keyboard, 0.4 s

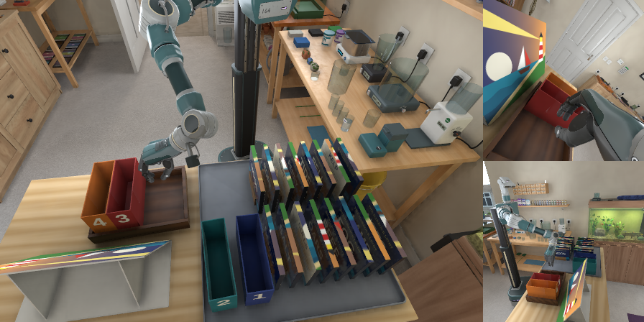R -236 588 446, -21 98 -3, -97 -21 -15, 16, tips 15 31 124, 24 62 125, 6 63 125, -10 41 63, -22 40 58. Base. Camera 757, 1 76 65, 100 -1 0

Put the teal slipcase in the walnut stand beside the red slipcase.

> d109 f3 s5 i2 q2 l12 ring 0 0 1
